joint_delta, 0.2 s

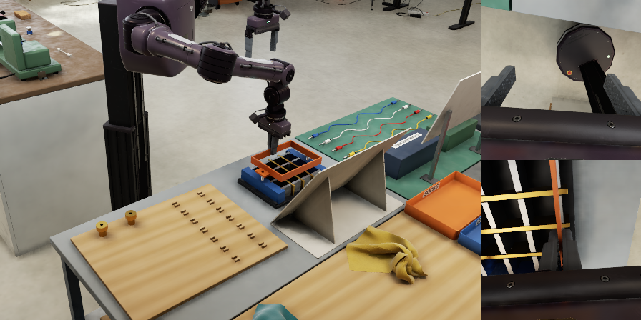R joints 90 28 -108 93 -71 -2 99, 481 -110 94, 1 0 -100, -82 57 0, 4. L joints 142 22 -111 114 -70 43 150, 386 49 378, 0 1 -100, -51 -86 -1, 110. Torso joints 840. Base. Camera 722 -1591 962, -20 83 -52, 97 26 5

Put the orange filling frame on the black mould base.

R496502497497504495496496 B500500500
